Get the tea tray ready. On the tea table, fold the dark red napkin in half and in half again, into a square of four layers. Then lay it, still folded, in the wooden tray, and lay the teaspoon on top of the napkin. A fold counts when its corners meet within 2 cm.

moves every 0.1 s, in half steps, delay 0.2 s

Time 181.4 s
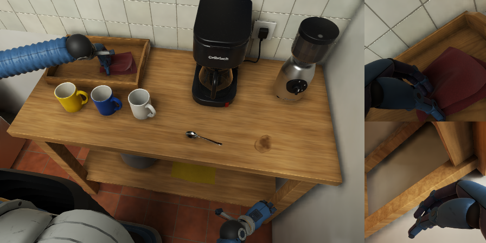C556 R570763316540591514571460558015t515527644i523556642m506556642r489557638e479697187 L413697455512599503514502401039t515485645i523433641m506429641r490432638e293645387

hold
L498502500t499503500i500496501m500498500r500496500
L498502502t499510499i500489501m500491500r500487500
L498502504498500500500t499514498i500485500m500487500r500486500
L498502504t500513498i500488500m500488500r500486500
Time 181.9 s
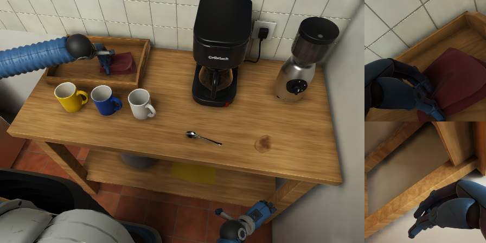C556 R570763316540591514571460558015t515527644i523556642m506556642r489557638e479697187 L413697456512599504514502401039t515486644i523433642m506431642r490436638e293645387

L498502504t500509499m500491501
L498500506t500506499
L496500506t500504499m500495501
L496502506m500495501
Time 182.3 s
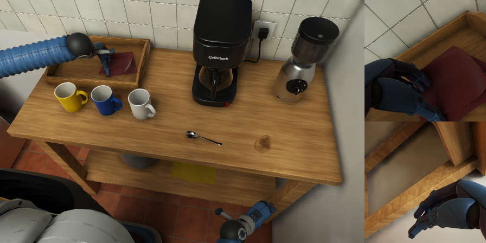C556 R570763316540591514571460558015t515527644i523556642m506556642r489557638e479697187 L413698457512599503514501401067t515500643i523418642m506418641r490418638e293645387

L496500504t500497501i500502500m500500501r500502500
L498500504498500500500t500489502i500506499m500503500r500505500
L498502502t500483503i500509499m500505500r500505500
Li500508499m500505500r500505500
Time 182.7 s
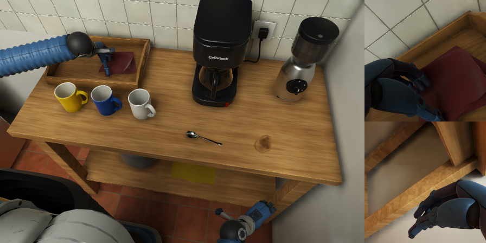C556 R570763316540591514571460558015t515527644i523556642m506556642r489557638e479697187 L413698458512599503514501401071t515503642i523418642m506417641r490417638e294645387

L498502498i500505500m500506501r500506500
Lt500495501i500503500m500505500r500507500
Lt500497500m500504500r500506500
Lt500498500m500503500r500505500
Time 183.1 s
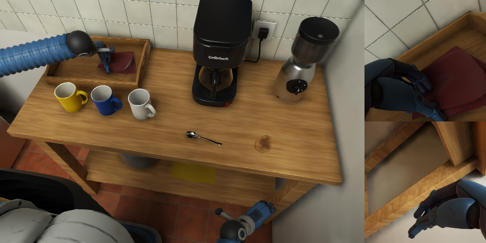C556 R570763316540591514571460558015t515527644i523556642m506556642r489557638e479697187 L413697459512599502514500401050t515491644i523428641m506423641r490424638e294645387

Lt500499500
Lm500502501r500502500
Lt500499500i500500501
L498496498
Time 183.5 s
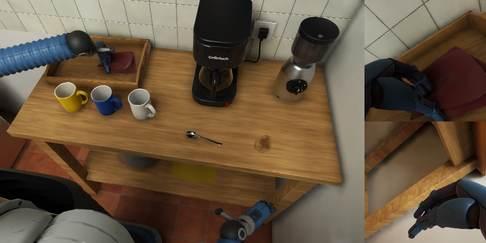C556 R570763316540591514571460558015t515527644i523556642m506556642r489557638e479697187 L412697459512599502514500401047t515491644i523429641m506427641r490432638e294645387

L498492498t500500501i500499500m500500501r500498500
L498484498t500502500i500497500m500498500r500494500
L498470496i500496500r500493500
L496458496504502502500m500498500r500495500
L490456498512504504500
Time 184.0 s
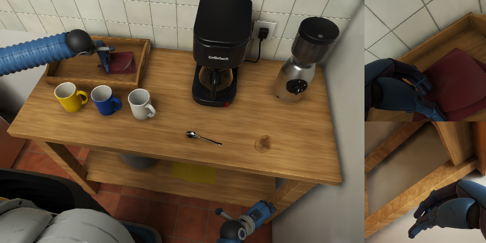C556 R570763316540591514571460558015t515527644i523556642m506556642r489557638e479697187 L412696459512599502514500401050t515491644i523427642m506426642r490428638e294644388

L484462500518508508500
L478472500524510512500e476482498
L474480500528510514500e474482496
L474484500528510512500
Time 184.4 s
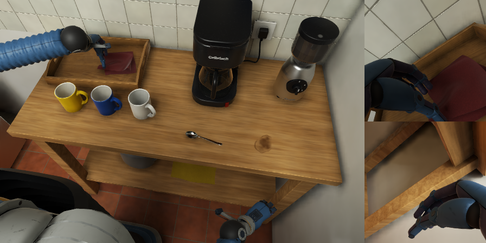C556 R570763316540591514571460558015t515527644i523556642m506556642r489557638e479697187 L410688459508599511510510401052t515492644i523425642m506425642r490425638e291641388

L480488500522510510500
L484492500516508508500
L490494500510504506500
hold
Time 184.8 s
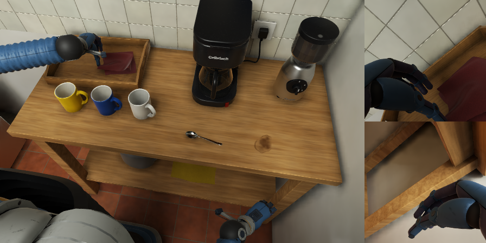C556 R570763316540591514571460558015t515527644i523556642m506556642r489557638e479697187 L405685461501596528501528404052t515492644i523425642m506425642r490425638e286639387

hold
L496496500502506500500i500501500m500501500r500501500
L492494502504514500500t500496500i500504500m500505500r500505500
L486492508508522498500t500492500i500507500m500508500r500508500
